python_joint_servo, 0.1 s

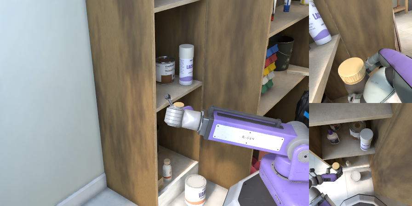R joints 11 102 4 115 108 -28, 463 -286 460, 25 -78 -58, -95 -31 0, 46, tips 15 15 122, 21 76 123, 4 77 124, -13 73 119, -28 71 108. Torso joints 78. Camera 687 1023 1189, -8 -89 -45, -100 10 -2
arm.servo_j([0.187, 1.779, 0.004, 2.011, 1.881, -0.482])
arm.gripper.move(0.046)
arm.move_thumb(0.015, 0.015, 0.122)
arm.move_index(0.021, 0.076, 0.123)
arm.move_middle(0.004, 0.077, 0.124)
arm.move_ring(-0.013, 0.073, 0.119)
arm.move_little(-0.028, 0.071, 0.108)
torso.move(0.078)

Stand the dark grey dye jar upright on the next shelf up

arm.servo_j([0.169, 1.901, 0.005, 1.982, 1.870, -0.619])
arm.gripper.move(0.032)
arm.move_thumb(0.017, 0.048, 0.112)
arm.move_index(0.020, 0.058, 0.120)
arm.move_middle(0.005, 0.062, 0.120)
arm.move_ring(-0.012, 0.070, 0.119)
